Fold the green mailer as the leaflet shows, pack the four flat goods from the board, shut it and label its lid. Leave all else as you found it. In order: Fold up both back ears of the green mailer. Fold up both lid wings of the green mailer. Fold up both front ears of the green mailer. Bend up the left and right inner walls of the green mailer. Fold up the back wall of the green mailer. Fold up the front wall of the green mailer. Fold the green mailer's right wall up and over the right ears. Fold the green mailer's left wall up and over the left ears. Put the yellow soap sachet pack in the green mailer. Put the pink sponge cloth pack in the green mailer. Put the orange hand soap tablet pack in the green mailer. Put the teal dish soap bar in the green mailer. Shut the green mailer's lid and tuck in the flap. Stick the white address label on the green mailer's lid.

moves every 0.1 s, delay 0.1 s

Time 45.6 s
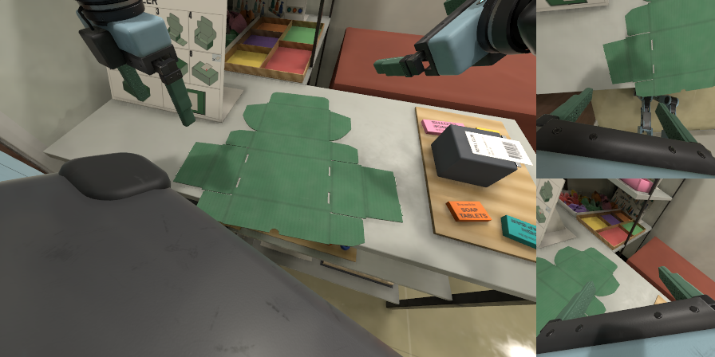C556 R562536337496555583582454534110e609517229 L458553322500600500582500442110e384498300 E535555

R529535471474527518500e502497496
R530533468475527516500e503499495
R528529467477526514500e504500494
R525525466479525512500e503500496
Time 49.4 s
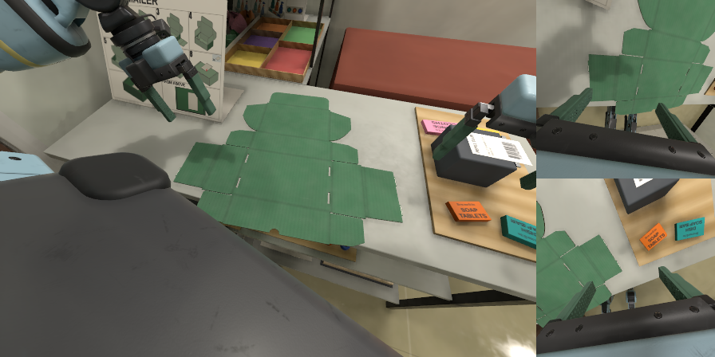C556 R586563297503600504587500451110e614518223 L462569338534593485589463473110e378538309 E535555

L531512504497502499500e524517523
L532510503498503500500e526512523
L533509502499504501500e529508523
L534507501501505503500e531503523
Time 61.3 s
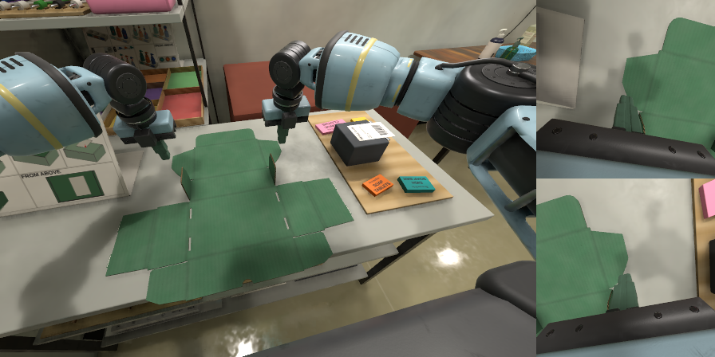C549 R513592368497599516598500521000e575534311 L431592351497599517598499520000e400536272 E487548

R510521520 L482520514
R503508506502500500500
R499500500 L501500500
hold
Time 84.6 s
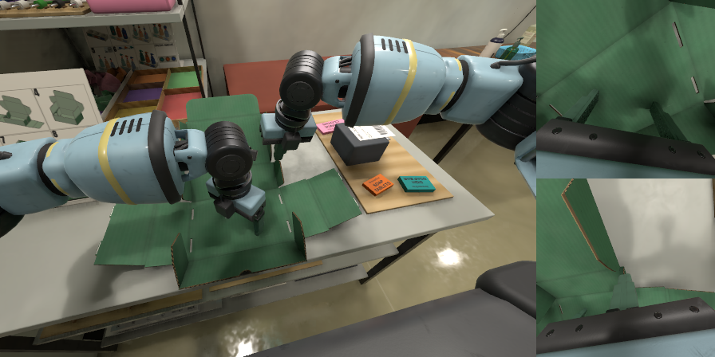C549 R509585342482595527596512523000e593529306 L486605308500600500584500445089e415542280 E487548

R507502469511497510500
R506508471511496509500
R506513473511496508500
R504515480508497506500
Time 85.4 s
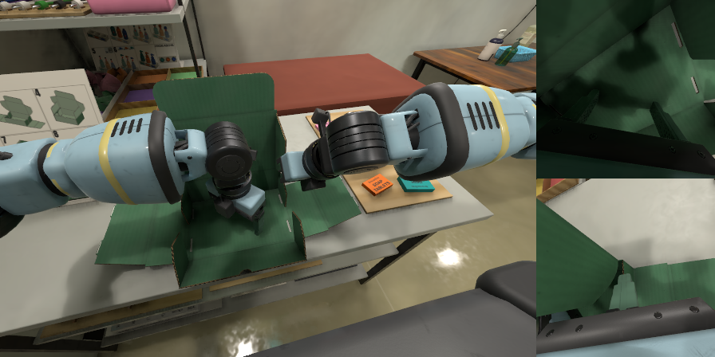C549 R511587327464581546592522533000e608535301 L486605308500600500584500445089e415543280 E487548

hold
L494493496500508498505
L489474490501515496507
L485461484503520494500
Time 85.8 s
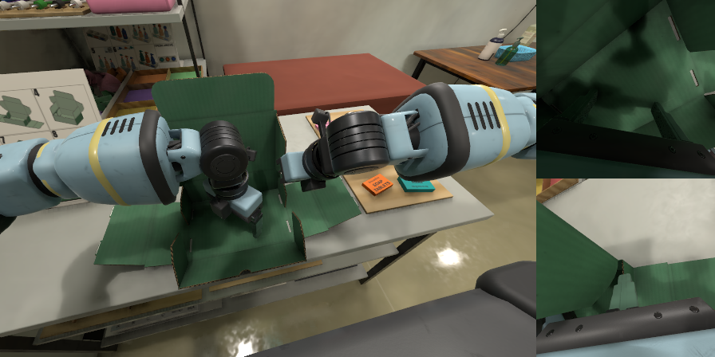C549 R511587327463581545591523534000e608535300 L484602306502600500579498439096e413542279 E487548

L483462475503524494503
L483468470504526494500e465485479
L482473469504525494500
L475479472504524494500
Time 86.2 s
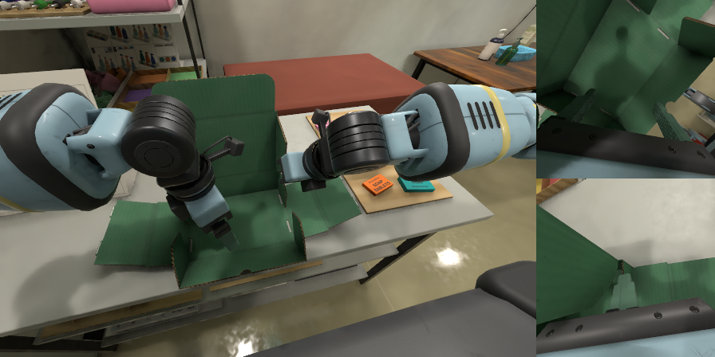C549 R511587327463581545591522534000e608535300 L478586295512599504552497415099e399536272 E487548

L467486477504523494500
L464497484503519494500
L467507491503513496500
L480517497501507498500
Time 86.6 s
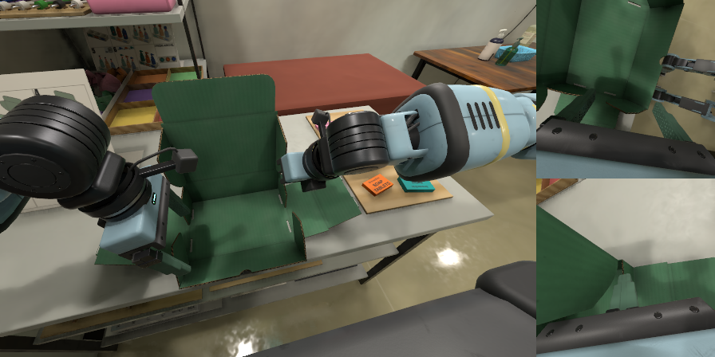C549 R511587327464581545592522533000e609535300 L464582286522597505524499403099e382537258 E487548

L493521501
L498513506500500500500
L498501511500500499503
L498496513e500497501
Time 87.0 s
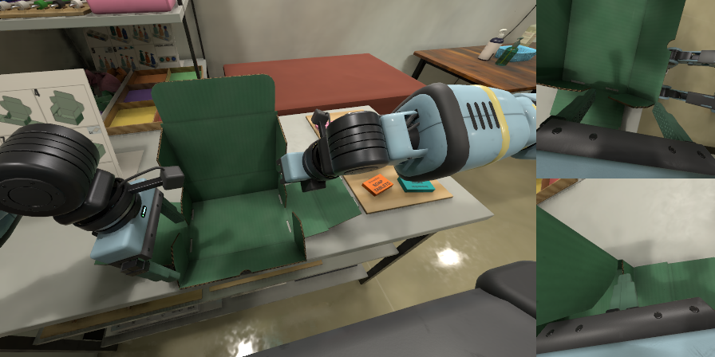C549 R511587327463581545591522534000e608535300 L460588287524597505520500402100e377542252 E487548

L498497513500500499490e502496502
L498497514501500497500e498498498
L497497516501500496489
L496498517501499496500
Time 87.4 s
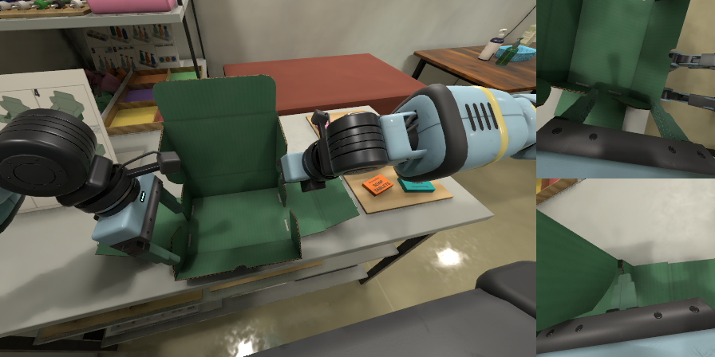C549 R511587327464581545592522533000e608535300 L459586292527596505520500402087e377541252 E487548

L496500518501499495492
L496504518501500495500
L497506517501500496495
L497508517502500496500
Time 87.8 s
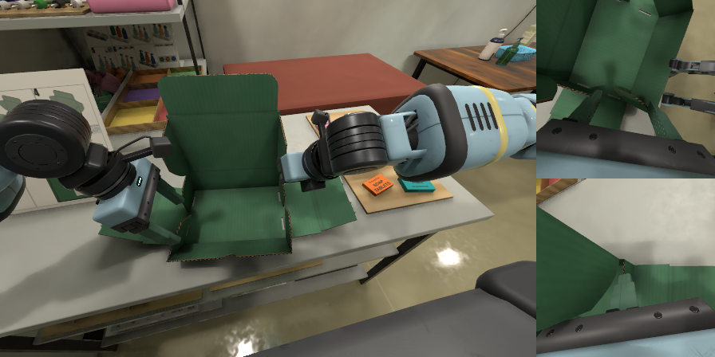C549 R511587327464581546592522533000e608535300 L458586299534594506520499402075e377542251 E487548

L497510515502500496500
L496515510
L496518506
hold
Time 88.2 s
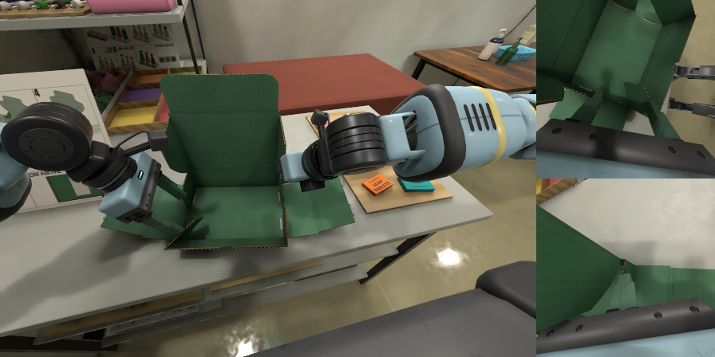C549 R511587327464581546592522533000e608535300 L457588303540592506520498402076e376546251 E487548

hold
hold
hold
L497492502
L497478501502500503510
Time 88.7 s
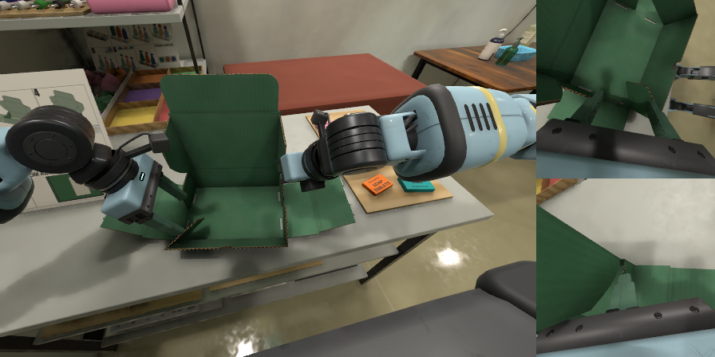C549 R511587327464581546592522533000e608535300 L457588303540592506520498402075e376546251 E487548

L497474497502504505500
L495482491500509508525
L493499487499512510500e503490504
L492515487499512511500e504495504
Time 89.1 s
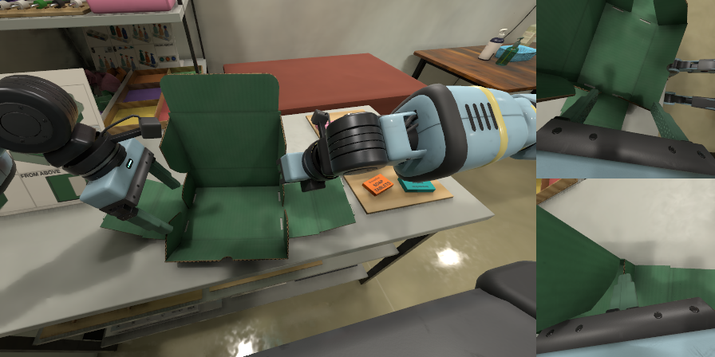C549 R511587327464581546592522533000e608535300 L455579301534594505514500401099e377541252 E487548

L495523492499508507500e502502502
L498522499e501507501
L499512506
L499500511500500499503
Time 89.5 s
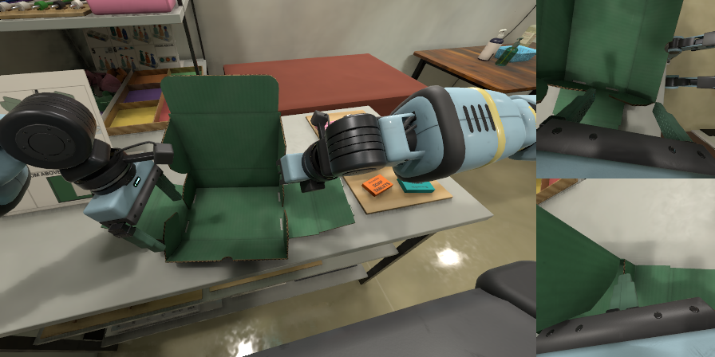C549 R511588327464581546592522533000e608535300 L453587298524597500502500400100e378542253 E487548

L500496513
L500497512500500499491
L500498514500500497500
L499499516501500496485
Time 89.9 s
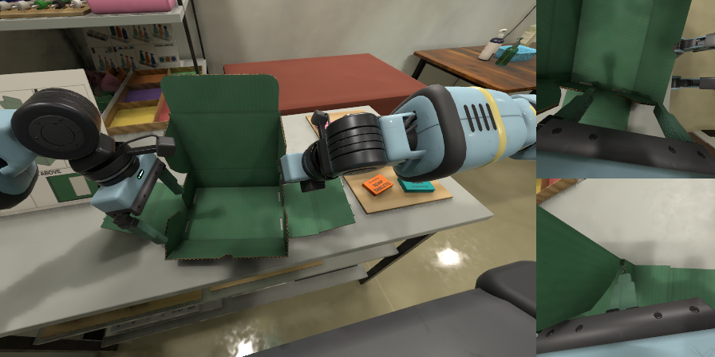C549 R511588327464581546592522533000e608535300 L453586302525597500502499400101e379542255 E487548

L499501517501499496500
L499503517501499495492
L500505517501500495500
L500507516501500496495
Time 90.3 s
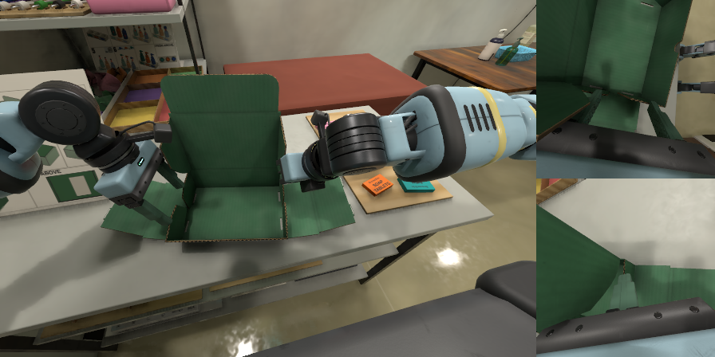C549 R511588327464581546592522533000e608535300 L453585309532595500502499400079e380543256 E487548

L500509516501500496500
L500510515501500496500
L500511510
L499511505
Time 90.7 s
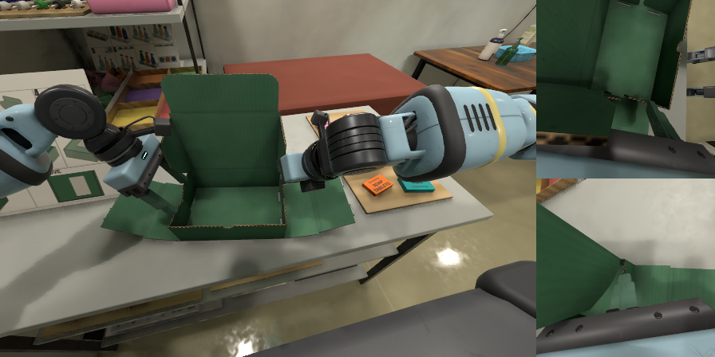C549 R511588327464581546592522533000e608535300 L453587315538592500501499400074e382546257 E487548

L499511502500499500500
hold
hold
R515494491495510499500
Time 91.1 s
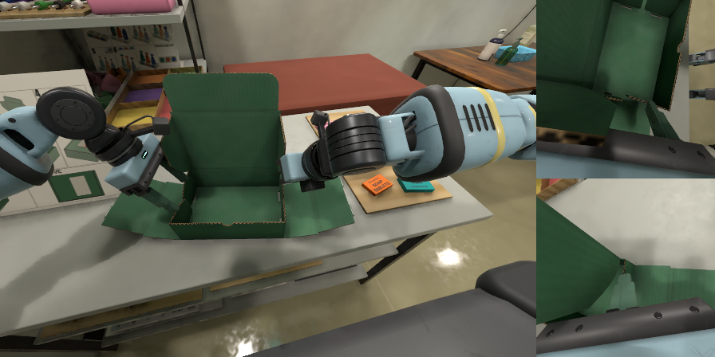C549 R511588328464581546592522533000e608535300 L453588316540592501502500400073e382547257 E487548

R530483481491518498500
R543483482490514499500e531488478 Le501503501
R552491486490506500500e547497464
R557497489491501501500e553505453
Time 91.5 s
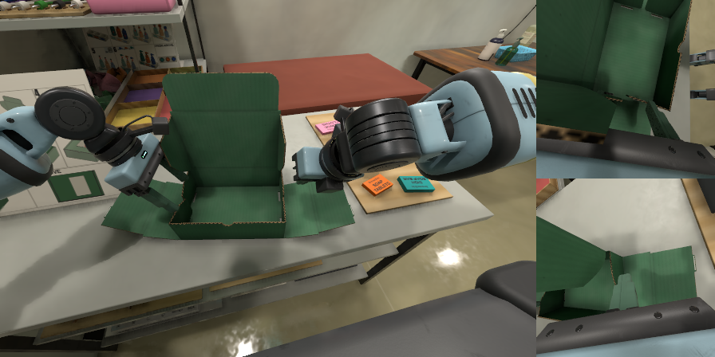C549 R523582321472586543596524515000e615532295 L453587316540592502502501400074e382547257 E487548

R557500491491500502500e549510448
R553508492492499502500e541514448
R545517494493499501500e531514454
R526532496
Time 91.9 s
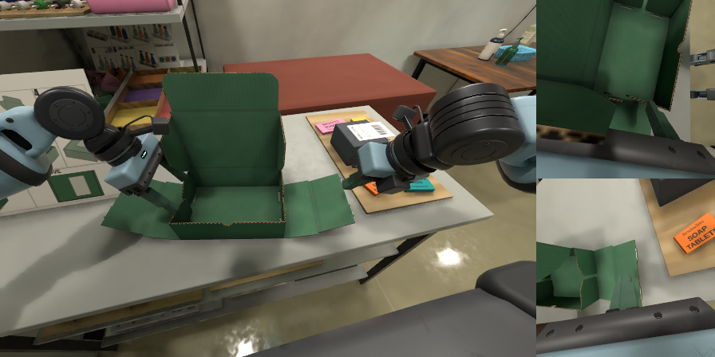C549 R549583316469590531595529511000e639537269 L453588316540592502502501400074e381547257 E487548

R507540500498500500500
R499528501
R499510501
hold
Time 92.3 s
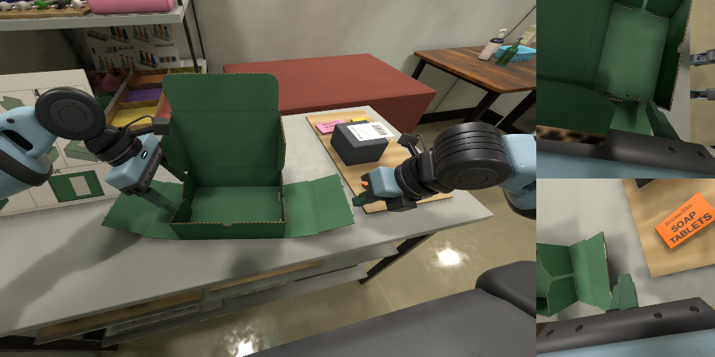C549 R553595315469591529595529511000e640541267 L453588316540592502502501400074e381547257 E487548

hold
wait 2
R500500502
R500501503
hold
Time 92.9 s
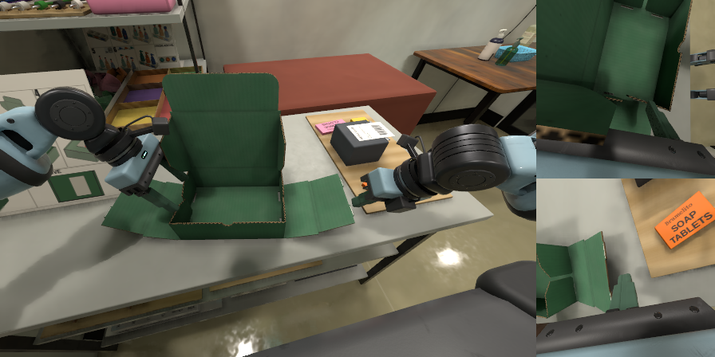C549 R553596315469591529595529511000e640541267 L453588316540592502502501400074e381547257 E487548

R499501501
hold
hold
R488496501
R476491501
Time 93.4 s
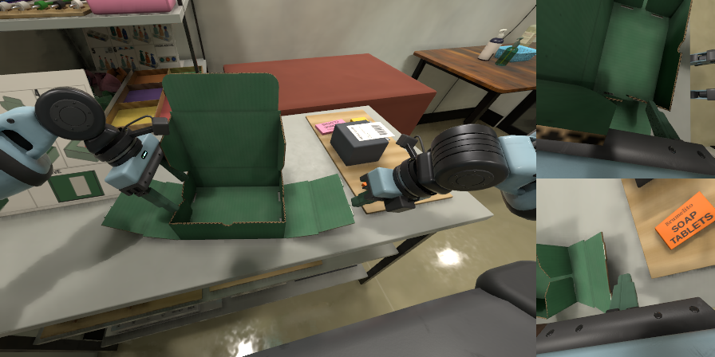C549 R552596315469591529595529510000e640541268 L453588316540592502502501400074e381547257 E487548

R472481501
R474472501500500501524e485486522
R475470502500499504500e488485515 Le501502501
R476473503500497508540
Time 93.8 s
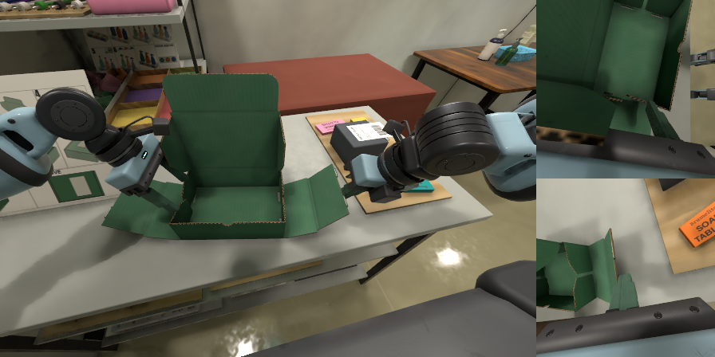C549 R541586315468590529595530511005e634537277 L453588316540592502502501400074e381547257 E487548

R471481503499496512537
R465489503499495516540
R461500504500494518534
R460509504500494517524
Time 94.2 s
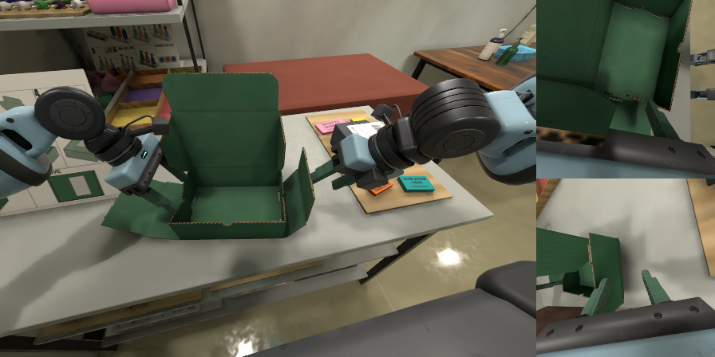C549 R528578316449582526586548516063e631535281 L453588316540592502502501400074e381546257 E487548

R461515504500495514500e486511516
R463517502500497510487e484511518
R466519496500498505500e478508521
R470515493e478506520
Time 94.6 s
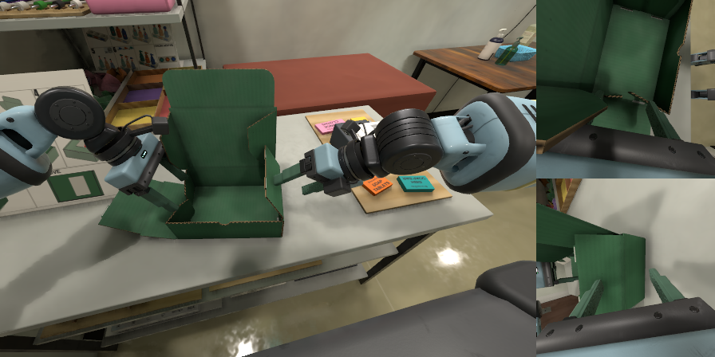C549 R510584316432570522573564522067e623541289 L453588316540592502502501400074e381546257 E487548

R482511494500502493500
R491508498501504486500
R495507501501505483500
R496507502501506483500
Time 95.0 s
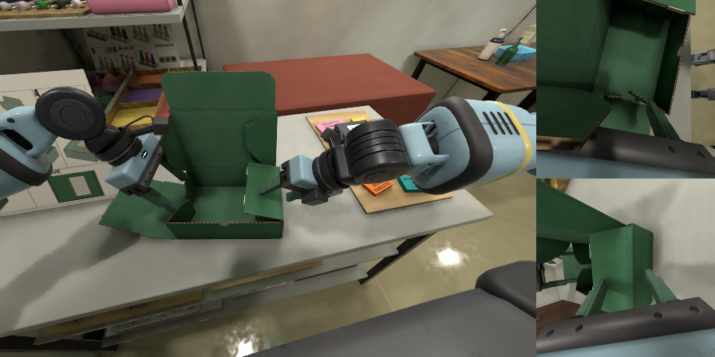C549 R505587315444579525583553519067e613539298 L453588316540592502502502400074e381546257 E487548

R497510503502507481504
R498513504503507479500e456482520
R499515505504507479497e457486518
R500516505505507481486e459490515
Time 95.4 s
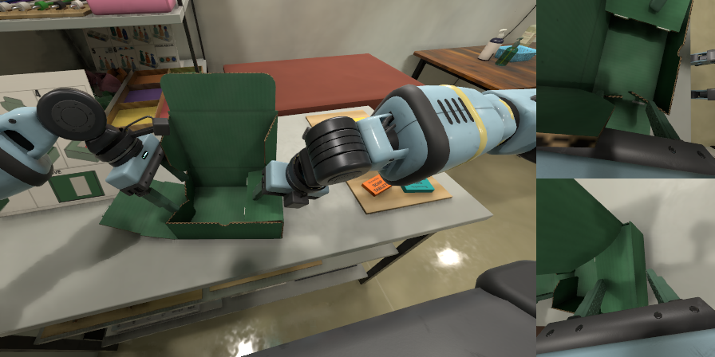C549 R504591316467589532594530512071e601535304 L453588316540592502502501400074e381547257 E487548

R503517505505506485500 Le501503501
R504515507505505488484
R506516507505504491500
R508517505504504492481
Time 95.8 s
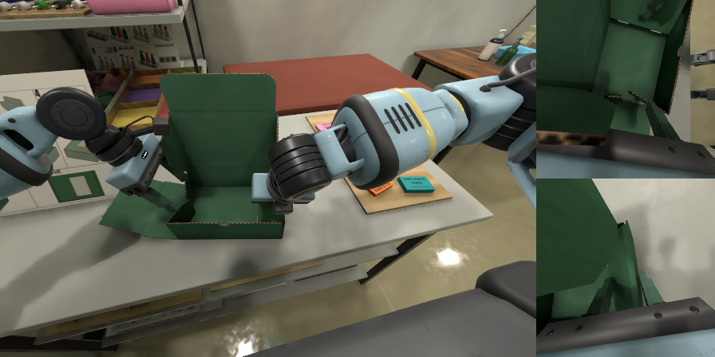C549 R505599318490591541600508505042e585531309 L453588316540592502502501400074e381546257 E487548

R509512503503504493500
R510508502502503494479
R512507503502502495500
R514507505504501497500
